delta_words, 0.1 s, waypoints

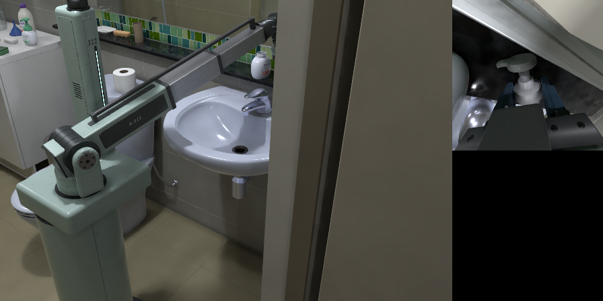R 257 685 1747, 25 96 -15, 97 -24 10, 48. Camera 1713, 0 52 86, 100 0 0

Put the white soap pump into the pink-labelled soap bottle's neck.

R left 18 up 53 near 14 tipaway 7 cw 4 tipright 8 close 10
